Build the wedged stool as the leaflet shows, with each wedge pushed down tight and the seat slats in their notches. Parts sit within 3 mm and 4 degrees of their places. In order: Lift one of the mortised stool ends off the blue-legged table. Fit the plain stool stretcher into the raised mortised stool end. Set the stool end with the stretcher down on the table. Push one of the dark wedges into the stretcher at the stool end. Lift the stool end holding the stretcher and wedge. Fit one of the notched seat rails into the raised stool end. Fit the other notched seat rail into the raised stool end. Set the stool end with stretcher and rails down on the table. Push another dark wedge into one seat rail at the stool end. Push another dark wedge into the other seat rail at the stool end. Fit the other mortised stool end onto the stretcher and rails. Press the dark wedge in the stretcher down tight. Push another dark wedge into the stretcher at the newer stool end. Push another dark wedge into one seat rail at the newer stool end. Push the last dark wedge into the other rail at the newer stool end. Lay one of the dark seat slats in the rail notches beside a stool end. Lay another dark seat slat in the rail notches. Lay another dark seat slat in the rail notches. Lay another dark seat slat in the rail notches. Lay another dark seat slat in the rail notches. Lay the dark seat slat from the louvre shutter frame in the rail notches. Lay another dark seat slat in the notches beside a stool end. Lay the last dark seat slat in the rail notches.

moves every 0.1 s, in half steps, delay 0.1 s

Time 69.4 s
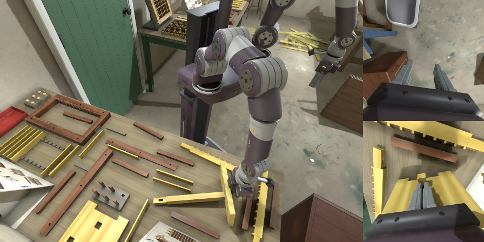C549 R554691321494600499503500400007e549569347 L671647445500600500576500565054e633534460

hold
R500498502
hold
hold
hold
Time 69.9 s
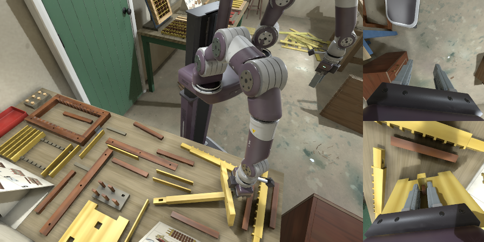C549 R554691321494600500503500400022e549569347 L671647445500600500576500565054e633534460

R498490502
R496476504
R496446504
R498416504
R500396504
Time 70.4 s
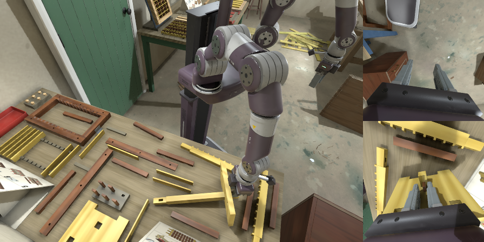C549 R553685321494600499503500400022e548565349 L671647444500600500576500565054e633534460

R500392504502504500528
R498410502502514498500
R494436498502526496500
R488464497504542494500
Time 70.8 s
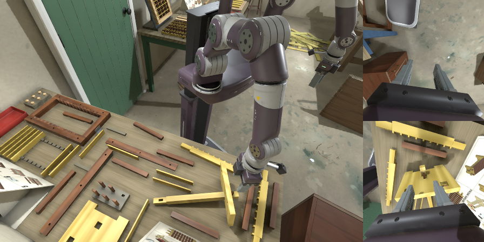C549 R554665321495600499499499400050e545549358 L671647445500600500576500565054e633534460

R486484497505556492500
R484494497503566492500
R482496497503570492500
R480496500503570492500
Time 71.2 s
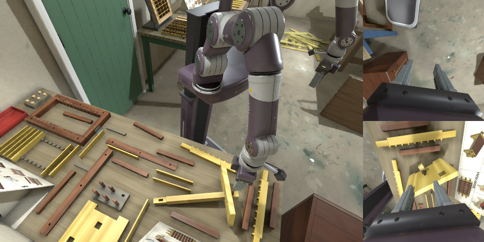C549 R551660321500600502462502407050e541546358 L671647444500600500576500565054e633534460

R480496500505570492500
R482498499505572492500
R482498497505570492500
R482498497505570492500
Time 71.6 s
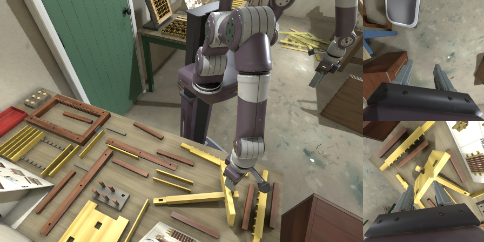C549 R547660320508600504421509439050e536546358 L671647445500600500576500565054e633534460

R482496497506568494500
R484496497506558494500
R488500497504544496500
R492510501502528498500
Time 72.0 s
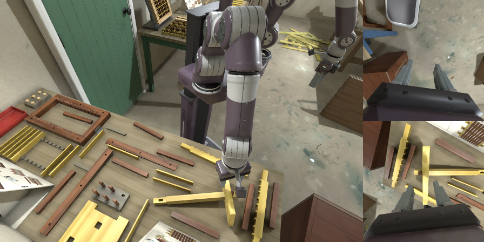C549 R544659319515599502403515483050e532545358 L671647445500600500576500565054e633534460

R496518502502514498500
R498524502500506500500
R500526502
R500518504500500500500
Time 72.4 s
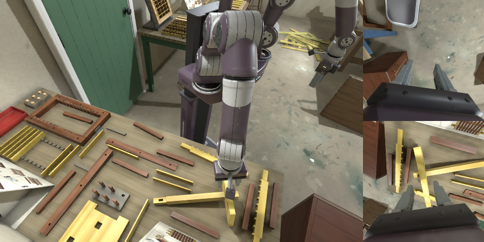C549 R543663319517599501401517497050e531548356 L671647445500600500576500565054e633534460

R500506502
R498500502
hold
hold
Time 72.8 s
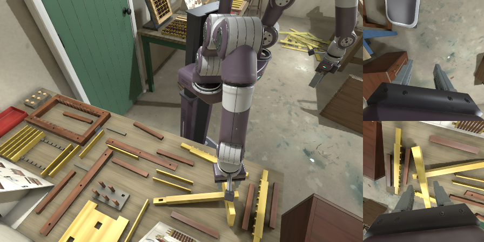C549 R543666319517599501401517497050e531550354 L671647445500600500576500565054e633534460

hold
R502508502 Le492508503
R504518502
R506526500498500500500
R506530500
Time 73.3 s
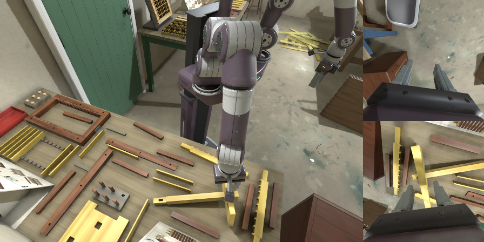C549 R544668319517599501401517497050e531552354 L671647445500600500576500565054e632535460

R504530502
R504528502
R504528500
R504532502
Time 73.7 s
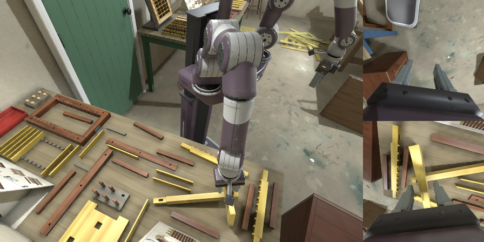C549 R545675319517599501401517497050e532556351 L671647444500600500576500565054e632535460

R504530502
R504528504
R504518502
R502510502
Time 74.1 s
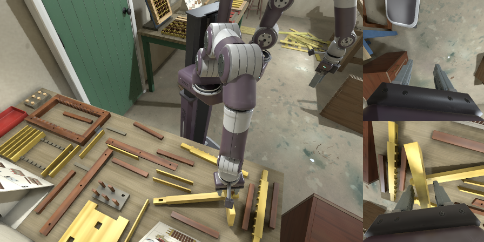C549 R546682319517599501401517497050e533562348 L671647444500600500576500565054e632535460

hold
R498500502
hold
R498498500500500500460
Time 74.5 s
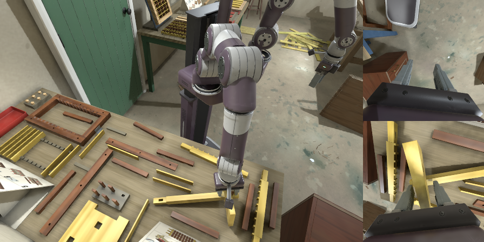C549 R546683319517599500401517497050e533563348 L671647445500600500576500565054e632535460

R500498500500500500460
R500498502500500500465
hold
hold
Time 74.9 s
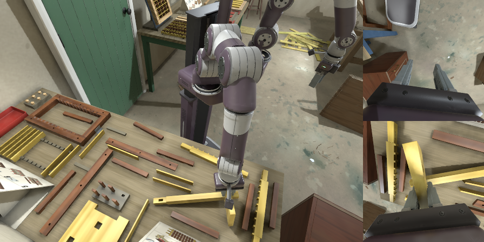C549 R546682318516599501401516497023e534563348 L671647444500600500576500565054e632535460

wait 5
R500490504 L496502502500500500505
R500478504 L494504500
R500456500 L496502502500498500497
R498438500498498500500
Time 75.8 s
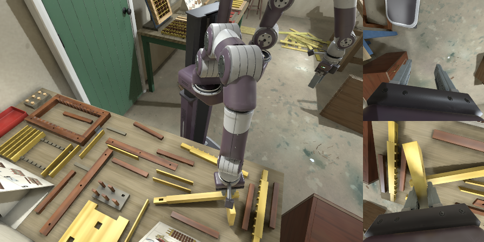C549 R546681319517599501401517497023e533562349 L670648444500600500576500565059e632535460

R498422500496494500500
R498418500494488502500
R496414500490476505500
R496410502487464507500
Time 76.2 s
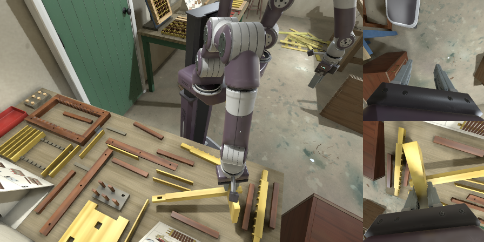C549 R546667318516599499402516492023e533551355 L670648444500600500576500566056e632535460

R496402502483456507500
R498396502480450506500
R498392502482448503500
R498390502482446503500
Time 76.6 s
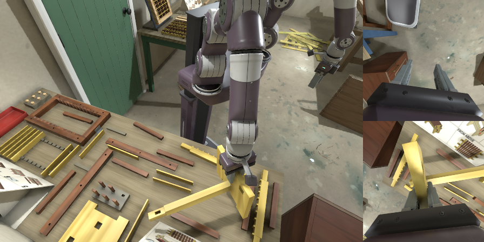C549 R545647319513599491408509462023e532537368 L670648444500600500576500566056e632535460

R496394500482448503500
R494404498484448503500
R494424498488446505500
R494446498490446505500
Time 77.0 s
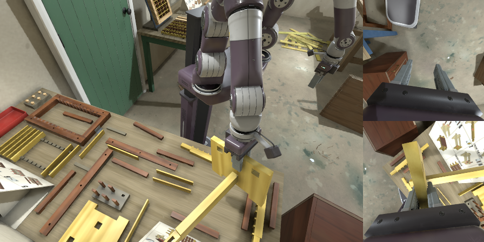C549 R545627319516598485429501429023e530528382 L670648445500600500576500566056e632535460

R496470500491448507500
R496488504493450509500
R496496506493450511500
R494496506493450511500
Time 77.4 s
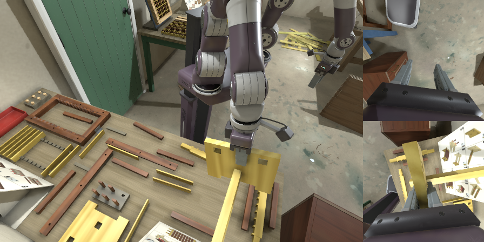C549 R544620319517598486461493408023e530527385 L670648444500600500576500566056e632535460

R494496504493452511500
R494494504495452510500
R494496504495450508500
R494496506495450508500
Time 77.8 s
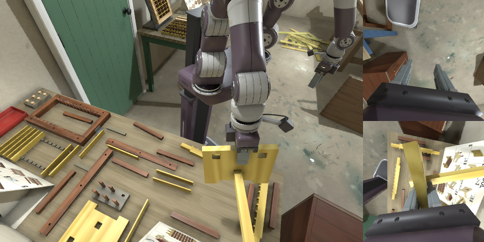C549 R543620319514598488498488401023e530527385 L670648444500600500576500566056e632535460

R494496506495450508500
R494496506495450508500
R492496505495450508500
R492496505495450508500
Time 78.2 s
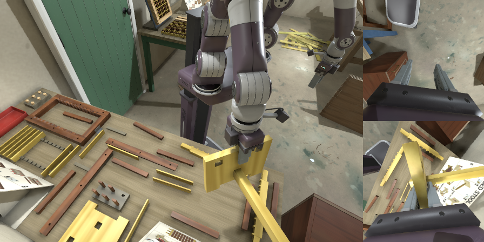C549 R542620320512599490535486408023e530527385 L670648444500600500576500566056e632535460

R494496504496450506500
R494496506496450506500
R494496506494450506500
R494496506496450506500
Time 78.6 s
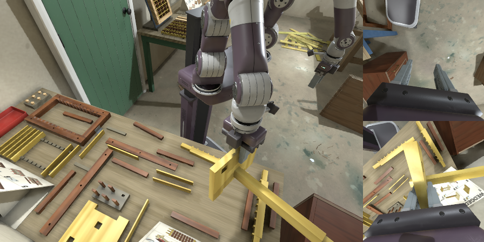C549 R541620321510599492568487427023e530527384 L670648444500600500576500566056e632535460

R494496506496450506500
R494496504496450506500
R496496504496450506500
R496496504498450506500
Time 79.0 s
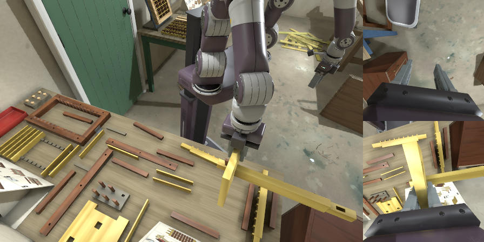C549 R540620322508599494590490458023e530527384 L670648444500600500576500566056e632535460

R494496504498450506500
R492496505498448504500
R494496504500448504500
R494498504500450504500
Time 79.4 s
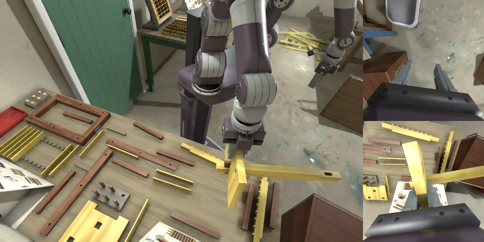C549 R539620322505600496600494495023e530527384 L670648444500600500576500566056e632535460

R494510504498450504500
R492524505500450504500
R493540507500450504500
R494550506500450504500
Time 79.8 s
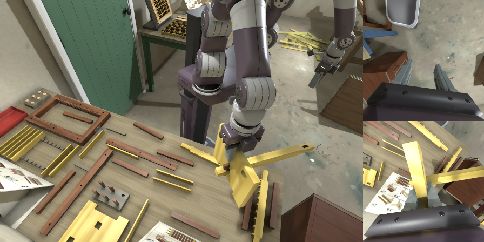C549 R538623322503600498595498532023e531528382 L670648445500600500576500566056e632535460

R494552506500456502500
R496546506502466502500
R498530506502478500500
R498514504502488500500
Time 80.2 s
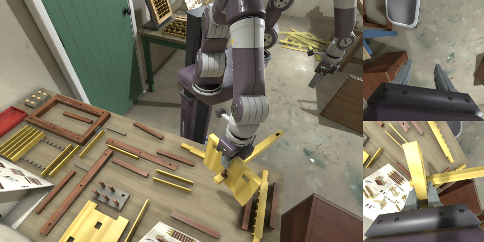C549 R537634323500600499579500561023e532532376 L670648444500600500576500566056e632535460

R498502502500496500500
R498498502500498500500
hold
hold
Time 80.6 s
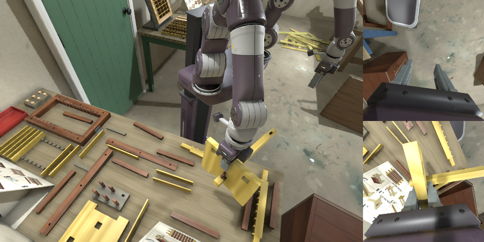C549 R537637323500600500576501565023e532533375 L670648444500600500576500566056e632535460

hold
hold
R507496511 L496506494500494500500
R518496521 L493516487500484500500
R535494535 L488530473500468500500
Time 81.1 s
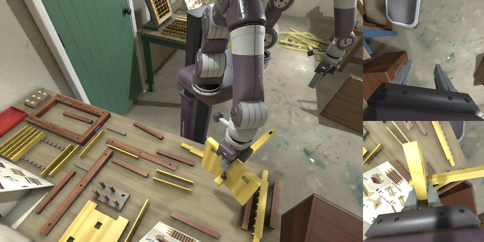C549 R538637324500600500576500565023e532533375 L670648444500600500574500567056e632535460

R548494550 L481544461500452500500
R557496556 L476556452500440500500
R557498556 L473564444498432500500
R544498543 L473568438498428498500
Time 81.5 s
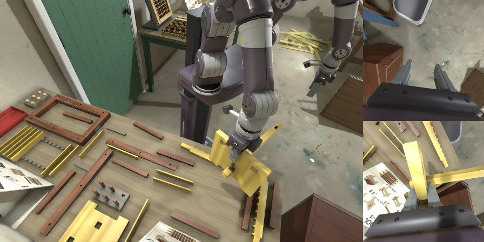C549 R547636332499600499576501565023e535531381 L667657436500600501550499587056e636540453

R528498526 L475568436498428498500
R513496513 L473568436498428500500
L473568434498428500500
L475568434498428498500
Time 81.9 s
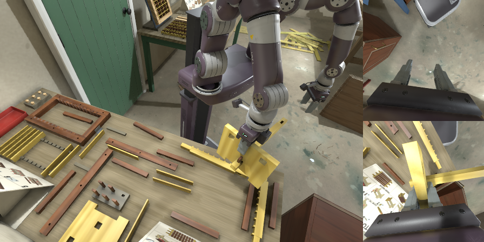C549 R554637338500600500576501566023e538530384 L662672422500600501500499600056e640551440

L475568434496430498500
L475564438496432498500
L478560446498436498500
L483546459498450500500
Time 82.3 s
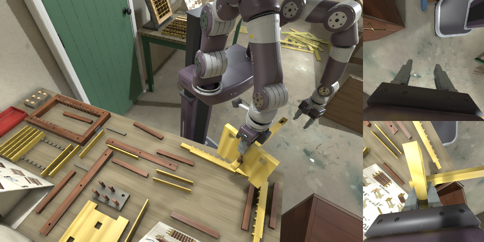C549 R554637338500600500576500566023e538530384 L656686409500600501451499587056e640564427

L486532471496466500500
L491516485496482500500
L494506496498492500500
hold
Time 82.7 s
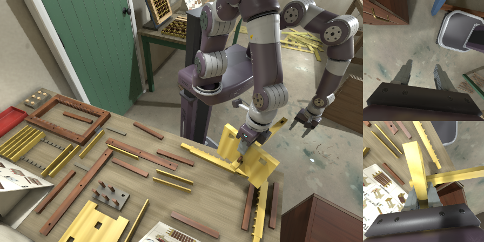C549 R554637338500600500576500565023e538530384 L653694402500600500430500571056e639571421

hold
hold
B497503498
B490513492
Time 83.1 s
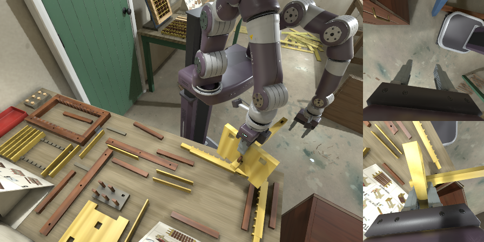C549 R554637338500600500576500565023e538530384 L653694402500600500429500570056e639571421

B480525485
B475532481
B475531481
B482522486
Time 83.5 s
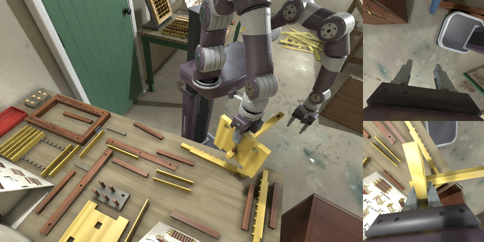C549 R552636352500600500578500562023e537530397 L653694411500600500432500573056e640571429

L499500492 B492510492
B499502486
R497506482 B500500469
B498501452
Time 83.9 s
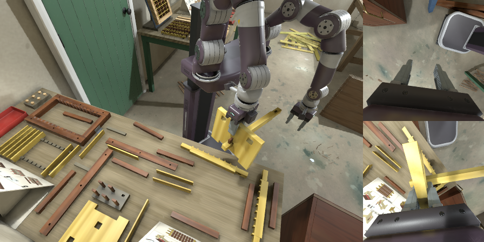C549 R548637356500600500581500559023e536530404 L652694411500600500435500576056e640571433

B497502442
B497502439
B497502444
B497501457
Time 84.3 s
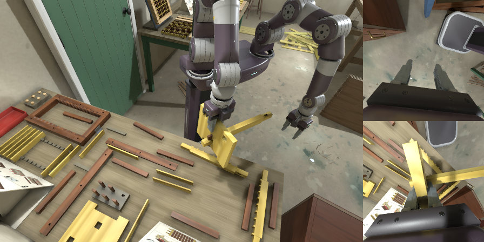C549 R529636362500600499590500545023e526530410 L641694399500600500449500586056e633571422

B499501476
hold
B500500498
B500500497
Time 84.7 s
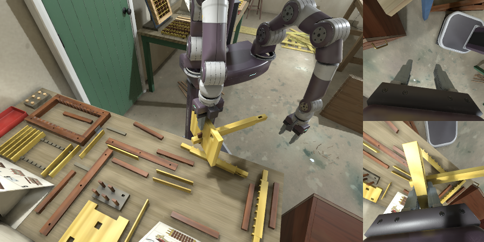C549 R522637363500600500592500539023e521530413 L636694393500600500454500589056e628571417

B500500495
B499500494
B499500492
B500500490
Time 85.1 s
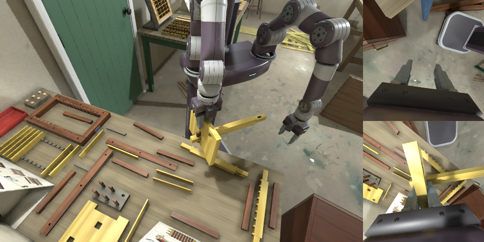C549 R521637364500600500593500537023e520530413 L635694393500600500455500590056e628571416

B500501488
B499501487
B499501486
B499500485
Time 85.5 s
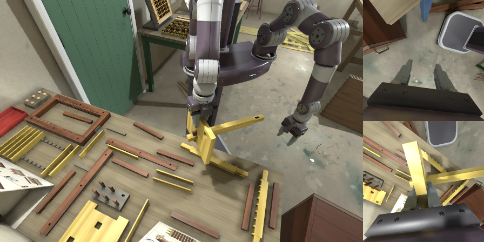C549 R517637366500600500594500534023e518530415 L632694390500600500459500591056e626571414

B499500484
B499500483
B499501483
B499501482
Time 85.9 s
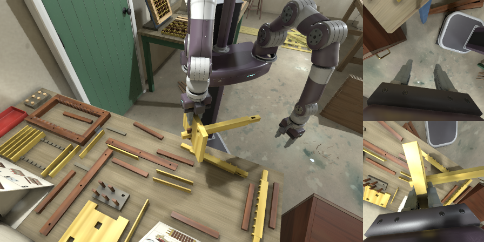C549 R512637368500600500595500530023e515530417 L628694387500600500463500593056e623571411

B499501482
B499500482
B499500482
B499501482
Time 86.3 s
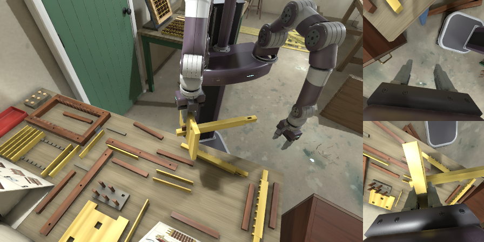C549 R507637372500600500597500525023e513530420 L624694384500600500468500595056e620571408

B499501482
B500501483
B500500484
B499500485
